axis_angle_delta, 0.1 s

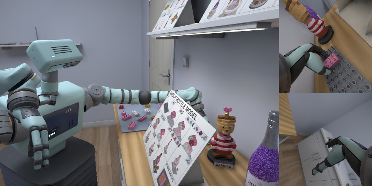R 413 -265 263, 16 -27 -95, 94 -27 23, 81, tips 13 -10 103, 18 89 104, 3 89 105. L 652 437 35, 0 0 -100, -82 58 0, 46, tips 12 -10 104, 18 -68 105, 3 -69 105. Base. Camera 767 -435 504, -47 84 -29, 88 48 -2

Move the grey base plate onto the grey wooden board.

right position: 0.0 0.0 0.0; thumb: 0.0 0.0 0.0
left position: -0.1 0.0 -0.9; rotation: -0.25 0.43 0.87 0.1; gripper: 4.6; thumb: 0.1 0.0 0.0; index: 0.0 0.0 0.0; middle: 0.0 0.0 0.0
base: 0.0 0.0 0.0
